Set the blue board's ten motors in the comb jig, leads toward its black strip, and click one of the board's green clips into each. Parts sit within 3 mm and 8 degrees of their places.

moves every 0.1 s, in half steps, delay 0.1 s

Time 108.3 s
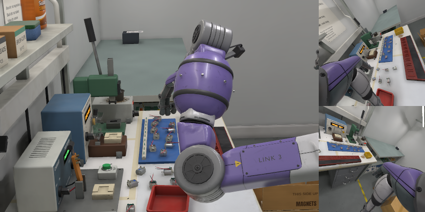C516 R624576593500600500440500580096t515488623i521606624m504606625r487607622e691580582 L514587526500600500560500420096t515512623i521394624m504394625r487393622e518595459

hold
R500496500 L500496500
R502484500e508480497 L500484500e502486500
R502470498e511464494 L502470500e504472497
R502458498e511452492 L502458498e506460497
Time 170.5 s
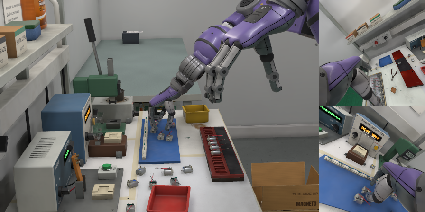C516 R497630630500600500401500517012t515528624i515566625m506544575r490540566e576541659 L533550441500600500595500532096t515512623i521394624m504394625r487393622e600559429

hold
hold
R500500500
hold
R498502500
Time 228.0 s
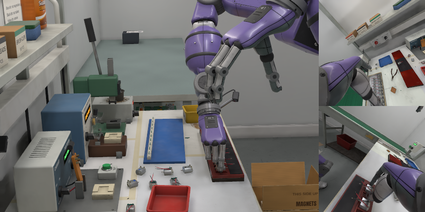C516 R537633555508600501498501400012t515528625i516564625m506545563r490543556e538525622 L534550441500600500595500532096t515512623i521394624m504394625r487393622e600559429

hold
R500496500
R500490500
R500482500m500499503r500499502
R500476500i499501500m500499507r500498506
R500468500m500498507r500497507
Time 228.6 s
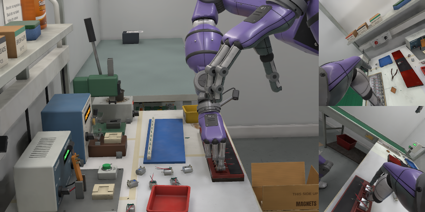C516 R537630556508600501498501400012t515527625i516565625m506544564r490542557e539522622 L533550441500600500595500532096t515512623i521394624m504394625r487393622e600559429

R500458500i499501500m500500506r500499506
R500456500m500500505r500500504
R502462498m500501503
R500476500m500500502
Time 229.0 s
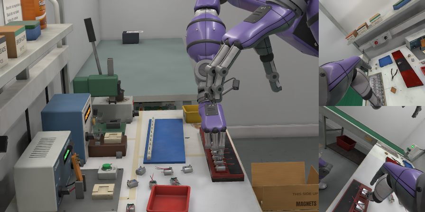C516 R537623556507600501498501400013t515527625i515566625m506543572r490541564e541516622 L533550441500600500595500532096t515512623i521394624m504394625r487393622e600559429

R500488500
Rm500500501
hold
Rr500500501
B500499496
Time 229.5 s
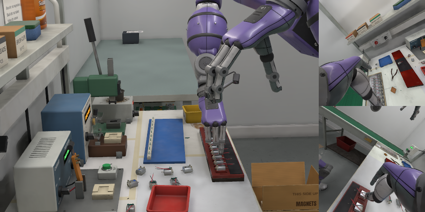C516 R537620555508600501498501400013t515527625i515566625m507543574r490541566e542512622 L534550441500600500595500532096t515512623i521394624m504394625r487393622e600559429

B499498484
B499495467
B498492451
B498490439
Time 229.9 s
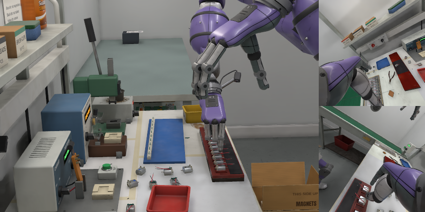C516 R538620563508600501492502400013t515527625i515566625m507543574r490541566e546512627 L527550449500600500596500526096t515512623i521394624m504394625r487393622e595559432

B497489431
B497489429
B497489432
B498491440
